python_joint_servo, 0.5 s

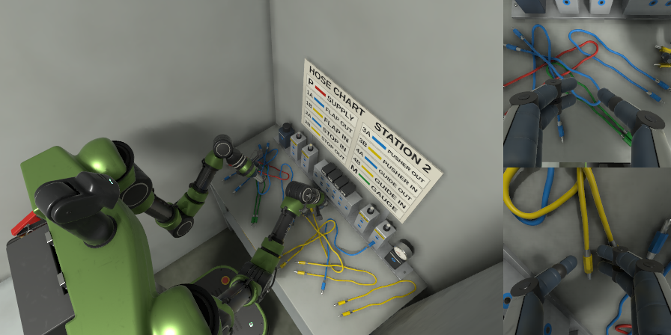R joints -27 24 80 -27 -75 -131, 623 8 23, 2 6 -100, -93 36 0, 24, tips 0 -21 146, 12 20 147, -12 20 147. L joints 12 2 127 47 -108 86, 514 224 141, 47 0 -88, -8 -100 -4, 25, tips 0 21 145, 12 -21 147, -12 -21 147. Torso joints 607. Base. Camera 212 -380 1277, 22 48 -85, 83 -54 -10
right.servo_j([-0.471, 0.419, 1.395, -0.478, -1.301, -2.278])
right.gripper.move(0.024)
right.move_thumb(0.000, -0.021, 0.146)
right.move_index(0.012, 0.020, 0.147)
right.move_middle(-0.012, 0.020, 0.147)
left.servo_j([0.216, 0.034, 2.222, 0.817, -1.890, 1.505])
left.gripper.move(0.025)
left.move_thumb(0.000, 0.021, 0.145)
left.move_index(0.012, -0.021, 0.147)
left.move_middle(-0.012, -0.021, 0.147)
torso.move(0.607)
base.move(0.000, 0.000, 0.000)

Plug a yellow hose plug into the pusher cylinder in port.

right.servo_j([-0.472, 0.417, 1.378, -0.481, -1.285, -2.268])
right.move_thumb(0.000, -0.022, 0.146)
right.move_index(0.012, 0.020, 0.146)
left.servo_j([0.216, 0.035, 2.220, 0.816, -1.890, 1.505])
left.move_thumb(0.000, 0.022, 0.145)
